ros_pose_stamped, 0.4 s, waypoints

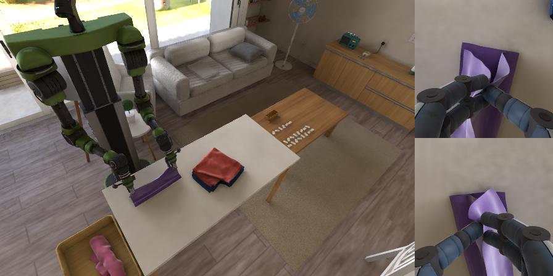R 448 -107 881, 0 0 -100, -100 6 0, 0, tips 0 -10 145, 12 5 147, -12 5 147. L 446 188 879, 0 0 -100, 99 10 0, 0, tips 0 7 143, 12 -4 146, -12 1 145. Base. Camera 1217 -205 2140, -49 45 -75, 62 78 5
right_pose: {position: {x: 0.4478, y: -0.1070, z: 0.8815}, orientation: {x: -0.686, y: 0.728, z: 0.001, w: 0.000}}
right_gripper: {position: 0.0000}
right_thumb: {thumb_x: 0.0000, thumb_y: -0.0099, thumb_z: 0.1451}
right_index: {index_x: 0.0115, index_y: 0.0052, index_z: 0.1472}
right_middle: {middle_x: -0.0115, middle_y: 0.0054, middle_z: 0.1467}
left_pose: {position: {x: 0.4460, y: 0.1881, z: 0.8786}, orientation: {x: -0.671, y: -0.742, z: 0.000, w: 0.003}}
left_gripper: {position: 0.0000}
left_thumb: {thumb_x: 0.0000, thumb_y: 0.0073, thumb_z: 0.1432}
left_index: {index_x: 0.0115, index_y: -0.0038, index_z: 0.1458}
left_middle: {middle_x: -0.0115, middle_y: 0.0010, middle_z: 0.1445}
base: {forward: 0.0000, left: 0.0000, turn_left: 0.000}

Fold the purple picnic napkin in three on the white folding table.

right_pose: {position: {x: 0.4694, y: -0.1072, z: 0.8935}, orientation: {x: -0.694, y: 0.720, z: 0.008, w: -0.009}}
right_thumb: {thumb_x: 0.0000, thumb_y: 0.0054, thumb_z: 0.1380}
right_index: {index_x: 0.0115, index_y: -0.0081, index_z: 0.1412}
right_middle: {middle_x: -0.0115, middle_y: -0.0071, middle_z: 0.1414}
left_pose: {position: {x: 0.4675, y: 0.1879, z: 0.8918}, orientation: {x: -0.677, y: -0.736, z: 0.001, w: 0.002}}
left_thumb: {thumb_x: 0.0000, thumb_y: -0.0031, thumb_z: 0.1382}
left_index: {index_x: 0.0115, index_y: 0.0064, index_z: 0.1409}
left_middle: {middle_x: -0.0115, middle_y: 0.0080, middle_z: 0.1408}
base: {forward: 0.0001, left: -0.0002, turn_left: 0.000}
